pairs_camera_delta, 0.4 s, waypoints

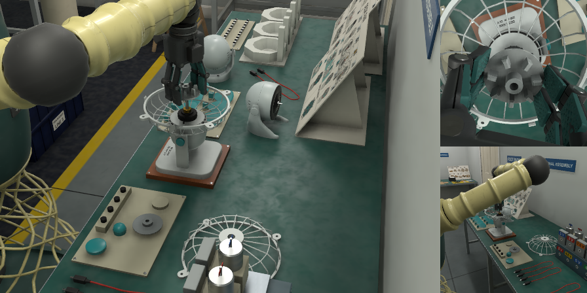R -81 -134 1296, 1 82 57, 75 -39 54, 65. Base. Camera 844, -1 -82 -57

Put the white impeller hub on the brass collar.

position x=+0 y=+4 z=+3 grip=-9
